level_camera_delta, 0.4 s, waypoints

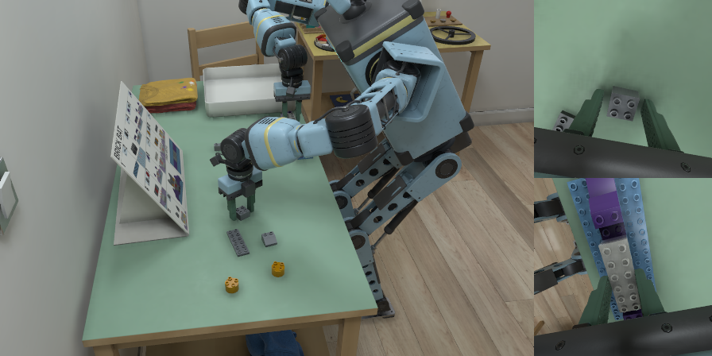R 70 811 1504, 0 100 0, -99 0 -14, 31. L -80 876 1098, -1 100 0, 79 1 62, 48. Base. Camera 893, -1 57 82, 100 1 0

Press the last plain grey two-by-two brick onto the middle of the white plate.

R500503500500500500470 L500500500 B500500500
